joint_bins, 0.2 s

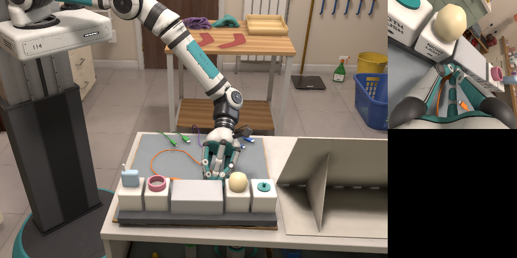R joints -28 84 54 -75 63 -130, 765 140 921, 52 -69 -50, -83 -54 -12, 13, tips 0 -4 147, 4 7 148, -3 14 147, -14 21 148, -13 -9 149. Torso joints 860. Base. Camera 1299 -415 1560, -63 56 -53, 67 75 0

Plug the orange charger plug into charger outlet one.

125 126 131 129 129 130 0 128 128 128 128 128 128 128 128 128 128 128 128 130 128 129 128 128 128 128
